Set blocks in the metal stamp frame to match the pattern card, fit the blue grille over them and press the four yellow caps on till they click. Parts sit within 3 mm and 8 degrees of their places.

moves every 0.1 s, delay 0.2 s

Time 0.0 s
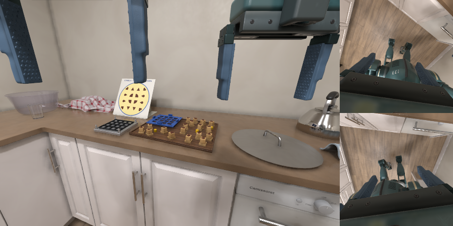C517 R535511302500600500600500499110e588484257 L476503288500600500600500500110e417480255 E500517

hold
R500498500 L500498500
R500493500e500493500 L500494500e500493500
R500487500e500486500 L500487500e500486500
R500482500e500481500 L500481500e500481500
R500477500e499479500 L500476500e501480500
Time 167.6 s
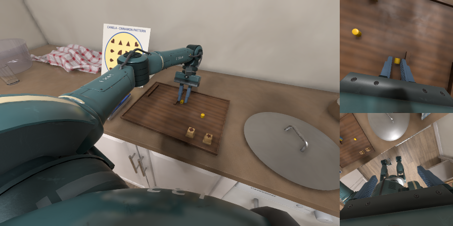C544 R572501268499600500579500439110e588474200 L516604377481590461410500543023e474548345 E537544

hold
hold
L500498500
L500489500
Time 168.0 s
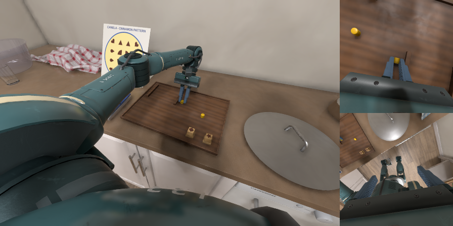C544 R572501268499600500579500439110e588474200 L516605377481590461410500543015e474548344 E537544

L500481501502500499500
L501485502509503496500
L502493502516507492500
L502498502520509489500
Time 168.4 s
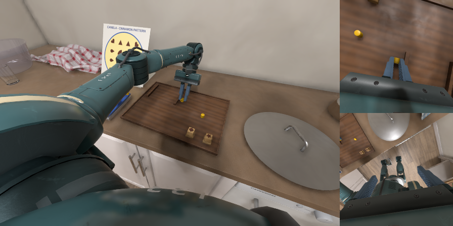C544 R572501268499600500579500439110e588474200 L516600377482591462410500543015e472546345 E537544

L503500502523510485500
L505502502525511483500
L506502501526512481500
L506502500525512480500
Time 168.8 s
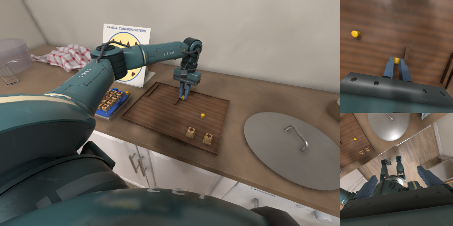C544 R572501268499600500579500439110e588474200 L517599378494599492416500554015e454543347 E537544

L507501500524512479500
L507500500523512478500
L507499499522512477500
L507498498520511477500
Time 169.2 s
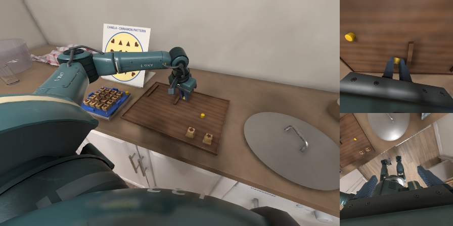C544 R572501268499600500579500439110e588474200 L519600379525593528426499568015e433545343 E537544

L506498497516509481500
L504498498511507486500
L502499499506505492500
L501500499503502496500
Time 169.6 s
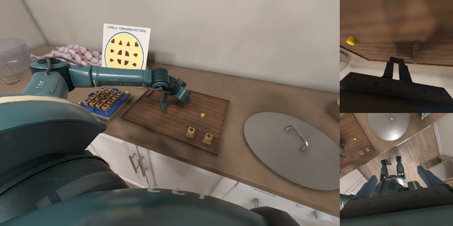C544 R572501268499600500579500439110e588474200 L522599378557568545438500578015e418549336 E537544

hold
L500501500
hold
hold
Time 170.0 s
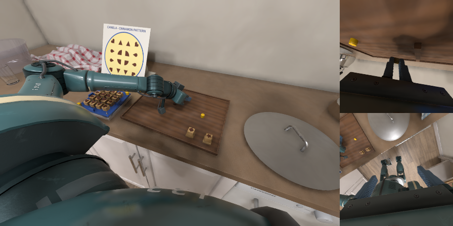C544 R572501268499600500579500439110e588474200 L522599378564561547441500581015e415550334 E537544

L501504500
L501508500500501499500
L500510500
L499508501500500500500
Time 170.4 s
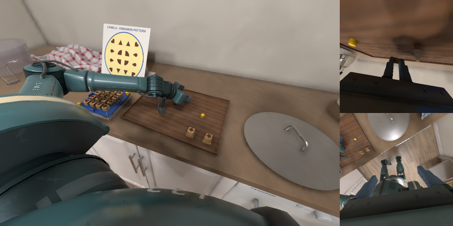C544 R572501268499600500579500439110e588474200 L522600378564561547441500581015e416550334 E537544

L500505500
L500503500500500500510
hold
hold
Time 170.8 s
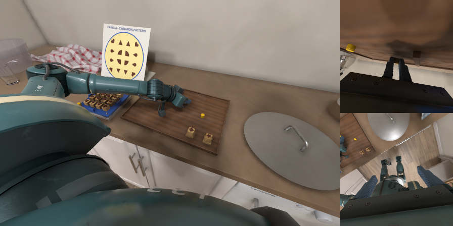C544 R572501268499600500579500439110e588474200 L523603378565560546442500581015e416552334 E537544

L500500500
L500498500499499501500
L500488501497499504500
L500479501494499509504
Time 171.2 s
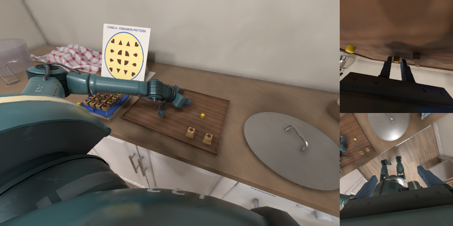C544 R572501268499600500579500439110e588474200 L523603378565560546442500581025e416552334 E537544

L499483501487497518500e521483514
L498492500479496527500
L498497499475496531500
L498498497474496532500
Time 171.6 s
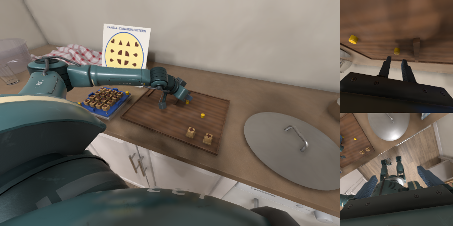C544 R572500268500600500579500439110e588474200 L522597378554574541439500579029e420547338 E537544

L498498497477496527500
L499498498482497521500
L500499500489498513500
L502500501495499507500
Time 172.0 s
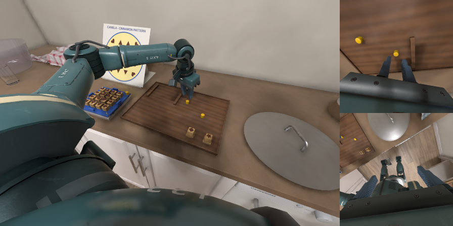C544 R572501268500600500579500439110e588474200 L521596377514598511435501576029e443542346 E537544

L501501501498499503500
L501501501
hold
L500501500
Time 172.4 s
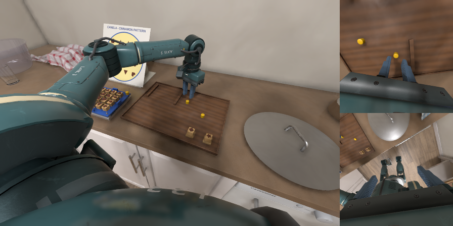C544 R572501268500600500579500439110e588474200 L522596377500600500433500575029e453541347 E537544

hold
hold
L500508498
L500516497
L500519498
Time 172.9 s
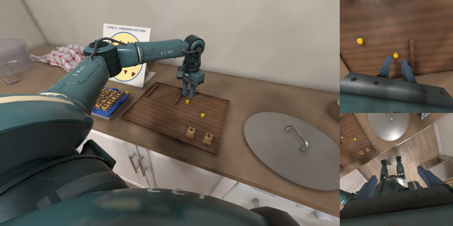C544 R572501268499600500579500439110e588474200 L522596377500600500433500574029e453541347 E537544

L500517500
L500512500
L500506500500500500479
L500502500
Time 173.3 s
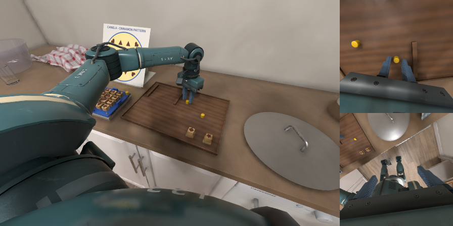C544 R572501268499600500579500439110e588474200 L522603377500600500433500574029e453544347 E537544

hold
hold
L500498500
L500487500
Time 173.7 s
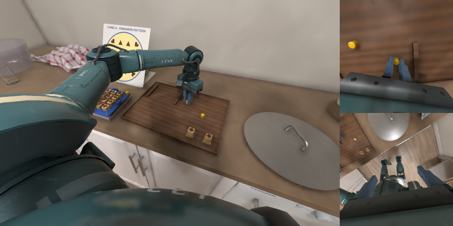C544 R572501268499600500579500439110e588474200 L522605377500600500433500574015e453545347 E537544

L498474499500499500500
L486465496500496500500
L472466492500492500500
L458478489500488500500
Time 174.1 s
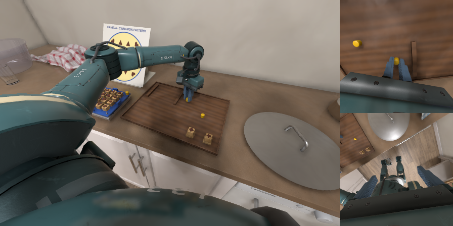C544 R572501268499600500579500439110e588474200 L521599376500600500433500574014e452543347 E537544

L448492486499485500500e450495488
L444499484499484500500e446497483
L444500484499484500500
L444501484499484501500
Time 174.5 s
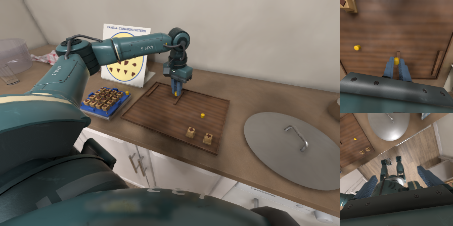C544 R572501268499600500579500439110e588474200 L505589372501600501421500562014e434539344 E537544

L444501484499484501500
L444500484499483500500
L444499484500483500500
L444499484500484501500
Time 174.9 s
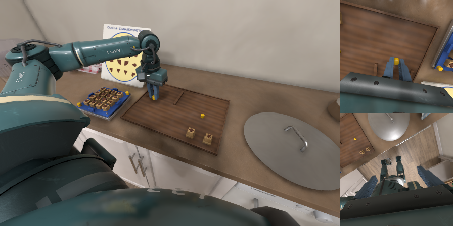C544 R572501268499600500579500439110e588474200 L480590365500600500409500541014e412539333 E537544

L445500485499484501500
L444500485499484500500
L446500485500485500500e471503454
L456502487500488501500e479504462
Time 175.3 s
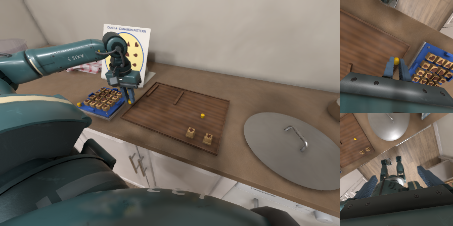C544 R572501268499600500579500439110e588474200 L456589359500600500402500517014e394540316 E537544

L467504491499492501500e486503472
L479504495499496500500e493501483
L489504497e496500491
L496503499e499500497
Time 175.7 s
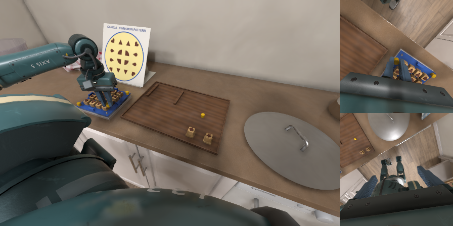C544 R572500268499600500579500439110e588473201 L436589354500600500400500499014e385540299 E537544

L499503500e499500500
L500503500e500500500
Le500500500
hold
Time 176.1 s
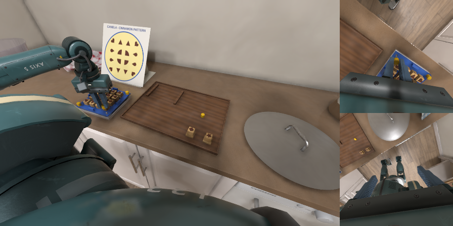C544 R572500268499600500579500439110e588473200 L433591353500600500400500498014e384540296 E537544

hold
L500505500501500501500
L500510500
L500512500
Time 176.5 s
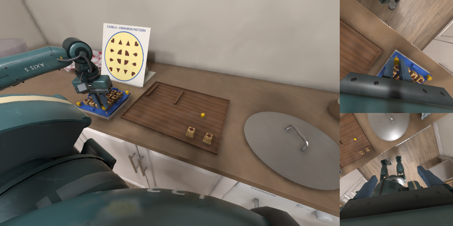C544 R572500268499600500579500439110e588473200 L433591353500600500400500498014e384540296 E537544

L500511500
L500509500
L500506500
L500504500
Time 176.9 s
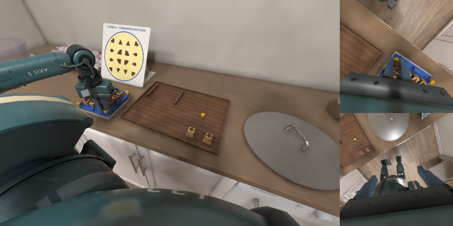C544 R572500268499600500579500439110e588473200 L434596353500600501400500498014e384539296 E537544

L500503500
L500502500
hold
hold
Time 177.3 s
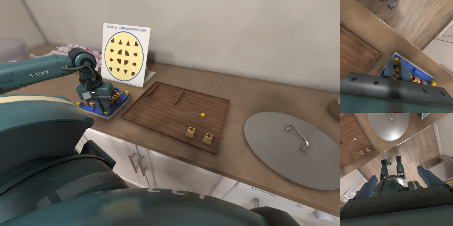C544 R572500268499600500579500439110e588473200 L433598353500600501400500498014e384539296 E537544

L500503500
L500506500
L500507500
L500509500
L500509500
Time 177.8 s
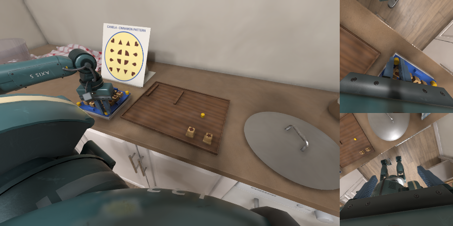C544 R572500268499600500579500439110e588473201 L433599353500600501400500498014e384539297 E537544

hold
L500508500
L500506500
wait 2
L500502500
